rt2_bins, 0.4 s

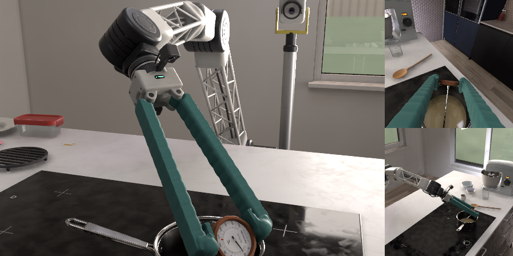R 1225 263 131, 49 61 -63, 78 -63 0, 69. Camera 1759 389 443, -91 -31 -27, -32 95 0

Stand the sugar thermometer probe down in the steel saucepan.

0 128 127 125 127 128 128 181
